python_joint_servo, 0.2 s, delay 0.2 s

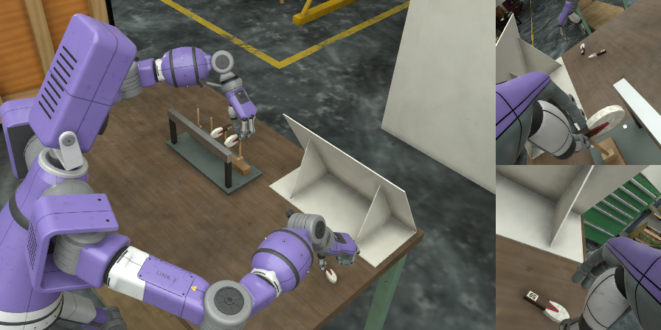R joints 96 49 -74 83 52 -59 43, 646 -277 65, 2 0 -100, 100 -7 2, 50, tips 15 14 124, 24 80 126, 7 79 125, -10 41 66. L joints 111 42 -77 63 115 -76 -57, 602 203 158, -3 -2 -100, -27 96 -2, 4, tips 15 -38 124, 23 -58 125, 5 -57 125, -10 -43 55. Torso joints 429. Base. Camera 51 -948 1173, 33 67 -67, 90 -44 2
right.servo_j([1.668, 0.863, -1.291, 1.445, 0.911, -1.025, 0.750])
right.gripper.move(0.050)
right.move_thumb(0.015, 0.014, 0.124)
right.move_index(0.024, 0.080, 0.126)
right.move_middle(0.007, 0.079, 0.125)
right.move_ring(-0.010, 0.041, 0.066)
left.servo_j([1.930, 0.740, -1.352, 1.099, 1.999, -1.319, -0.989])
left.gripper.move(0.004)
left.move_thumb(0.015, -0.038, 0.124)
left.move_index(0.023, -0.058, 0.125)
left.move_middle(0.005, -0.057, 0.125)
left.move_ring(-0.010, -0.043, 0.055)
torso.move(0.429)
base.move(0.000, 0.000, 0.000)

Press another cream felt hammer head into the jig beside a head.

right.move_thumb(0.015, 0.015, 0.124)
right.move_index(0.024, 0.079, 0.126)
right.move_ring(-0.010, 0.040, 0.065)
left.servo_j([1.926, 0.738, -1.352, 1.098, 1.998, -1.316, -0.991])
left.gripper.move(0.000)
left.move_thumb(0.018, -0.066, 0.111)
left.move_index(0.021, -0.043, 0.119)
left.move_middle(0.005, -0.043, 0.117)
